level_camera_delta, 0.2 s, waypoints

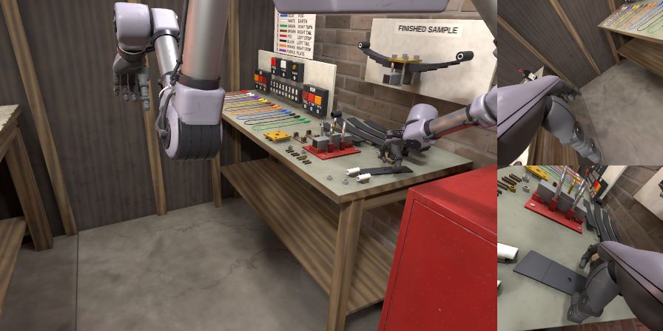R 476 474 1025, 0 100 0, -1 0 100, 30, tips 15 16 108, 24 77 109, 5 43 74, -11 40 66, -27 38 60. L -285 211 879, 0 100 0, 45 0 -89, 96, tips 15 12 123, 26 -105 124, 5 -106 125, -16 -106 122, -40 -102 103. Base. Camera 1353, 0 41 91, 100 1 0

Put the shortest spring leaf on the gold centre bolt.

R498514501499501499501t500500500i500500500m500500500r500500500l500500500 L500500500 B500500500
